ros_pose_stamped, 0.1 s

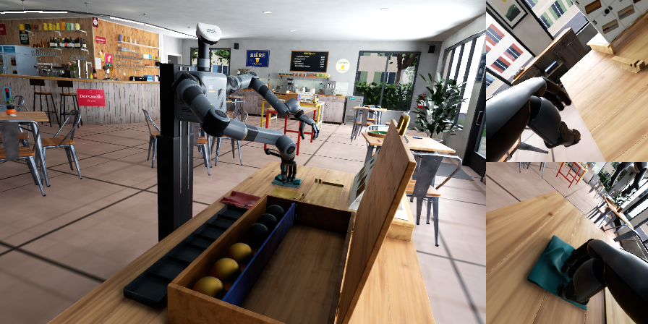R 529 -8 26, 0 0 -100, 4 100 0, 22, tips 17 27 124, 25 66 125, 6 66 124, -14 66 121. L 559 379 187, 13 -1 -99, -99 11 -13, 49, tips 17 -14 124, 27 -79 125, 6 -80 125, -16 -80 121. Base. Camera 848 -1445 495, -34 90 -26, 93 37 6
right_pose: {position: {x: 0.5290, y: -0.0075, z: 0.0255}, orientation: {x: -0.018, y: -1.000, z: 0.000, w: 0.001}}
right_gripper: {position: 0.0221}
right_thumb: {thumb_x: 0.0168, thumb_y: 0.0275, thumb_z: 0.1235}
right_index: {index_x: 0.0253, index_y: 0.0663, index_z: 0.1246}
right_middle: {middle_x: 0.0056, middle_y: 0.0659, middle_z: 0.1243}
right_ring: {ring_x: -0.0143, ring_y: 0.0662, ring_z: 0.1211}
left_pose: {position: {x: 0.5593, y: 0.3786, z: 0.1873}, orientation: {x: -0.665, y: 0.744, z: -0.046, w: 0.046}}
left_gripper: {position: 0.0490}
left_thumb: {thumb_x: 0.0166, thumb_y: -0.0141, thumb_z: 0.1235}
left_index: {index_x: 0.0265, index_y: -0.0794, index_z: 0.1246}
left_middle: {middle_x: 0.0056, middle_y: -0.0798, middle_z: 0.1247}
left_ring: {ring_x: -0.0155, ring_y: -0.0797, ring_z: 0.1212}
base: {forward: 0.0000, left: 0.0000, turn_left: 0.000}

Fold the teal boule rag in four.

right_pose: {position: {x: 0.5291, y: -0.0169, z: 0.0265}, orientation: {x: -0.018, y: -1.000, z: 0.000, w: 0.001}}
right_gripper: {position: 0.0217}
right_thumb: {thumb_x: 0.0170, thumb_y: 0.0275, thumb_z: 0.1233}
right_index: {index_x: 0.0257, index_y: 0.0664, index_z: 0.1245}
right_middle: {middle_x: 0.0056, middle_y: 0.0660, middle_z: 0.1243}
right_ring: {ring_x: -0.0138, ring_y: 0.0659, ring_z: 0.1211}
left_pose: {position: {x: 0.5595, y: 0.3788, z: 0.1874}, orientation: {x: -0.665, y: 0.744, z: -0.046, w: 0.046}}
left_thumb: {thumb_x: 0.0167, thumb_y: -0.0138, thumb_z: 0.1235}
left_index: {index_x: 0.0264, index_y: -0.0796, index_z: 0.1246}
left_middle: {middle_x: 0.0056, middle_y: -0.0792, middle_z: 0.1248}
left_ring: {ring_x: -0.0154, ring_y: -0.0801, ring_z: 0.1212}
base: {forward: 0.0001, left: 0.0000, turn_left: 0.000}
